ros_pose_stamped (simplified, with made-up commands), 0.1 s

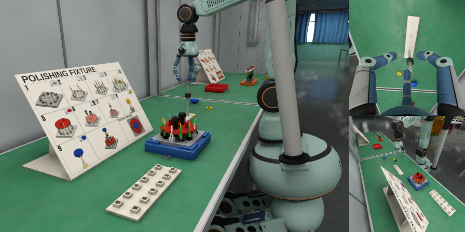R 316 12 193, 0 1 -100, 90 -44 0, 50, tips 0 -33 146, 29 16 147, -28 17 146. Base. Camera -66 1028 347, 38 -88 -29, -92 -40 0
pose: {position: {x: 0.3155, y: 0.0125, z: 0.1931}, orientation: {x: -0.847, y: -0.531, z: -0.002, w: 0.003}}
gripper: {position: 0.0497}
thumb: {thumb_x: 0.0000, thumb_y: -0.0328, thumb_z: 0.1463}
index: {index_x: 0.0286, index_y: 0.0165, index_z: 0.1465}
middle: {middle_x: -0.0281, middle_y: 0.0169, middle_z: 0.1463}
base: {forward: 0.0000, left: 0.0000, turn_left: 0.000}

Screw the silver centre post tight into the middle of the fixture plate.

pose: {position: {x: 0.3264, y: -0.0292, z: 0.1916}, orientation: {x: -0.812, y: -0.584, z: 0.003, w: -0.001}}
gripper: {position: 0.0494}
thumb: {thumb_x: 0.0000, thumb_y: -0.0322, thumb_z: 0.1464}
index: {index_x: 0.0285, index_y: 0.0160, index_z: 0.1464}
middle: {middle_x: -0.0279, middle_y: 0.0176, middle_z: 0.1462}
base: {forward: -0.0001, left: 0.0002, turn_left: 0.000}
